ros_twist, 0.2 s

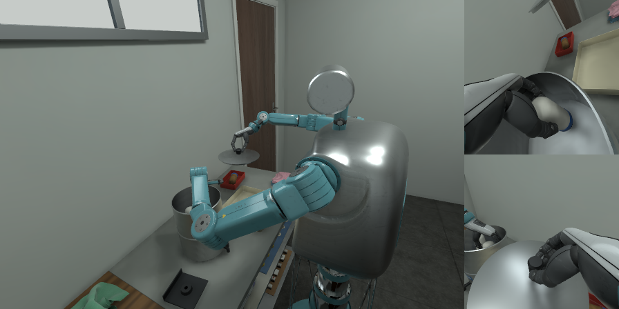R 570 -177 371, -16 58 -80, 92 37 9, 22, tips 15 27 124, 21 67 125, 4 60 125. L 568 125 228, 0 0 -100, -81 59 0, 53, tips 15 -13 124, 21 -80 126, 4 -80 125. Base. Camera -113 722 851, 58 -71 -41, -80 -60 -9

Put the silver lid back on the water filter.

right_twist: {linear: {x: 0.000, y: 0.000, z: 0.000}, angular: {x: 0.00, y: 0.00, z: 0.00}}
right_gripper: {position: 0.007}
right_thumb: {thumb_x: 0.000, thumb_y: 0.000, thumb_z: 0.000}
right_index: {index_x: 0.000, index_y: 0.000, index_z: 0.000}
right_middle: {middle_x: 0.000, middle_y: 0.000, middle_z: 0.000}
left_twist: {linear: {x: 0.000, y: 0.000, z: 0.000}, angular: {x: 0.00, y: 0.00, z: 0.00}}
left_gripper: {position: 0.063}
left_thumb: {thumb_x: 0.000, thumb_y: 0.009, thumb_z: 0.000}
left_index: {index_x: 0.000, index_y: -0.006, index_z: 0.000}
left_middle: {middle_x: 0.000, middle_y: -0.006, middle_z: 0.000}
cmd_vel: {linear: {x: 0.000, y: 0.000}, angular: {z: 0.00}}
